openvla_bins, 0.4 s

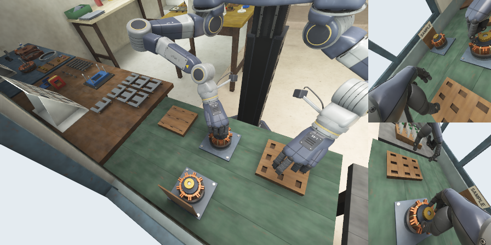R 146 33 659, 17 61 77, 26 72 -64, 27, tips 15 18 124, 15 75 125, 6 43 74, -9 40 66, -21 40 59. L 320 120 510, 17 61 77, 83 -51 22, 64, tips 15 -7 124, 23 -86 125, 6 -86 125, -10 -40 66, -21 -39 60. Base. Camera 1441, -17 -62 -77

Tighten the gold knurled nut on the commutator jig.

127 126 126 128 128 128 71 128 128 128 128 128 128 128 128 128 128 128 128 128 128 128 128 128 128 128 128 128 171 128 128 128 128 128 128 128 128 128 128 128 128 128 128 128 128 128 128
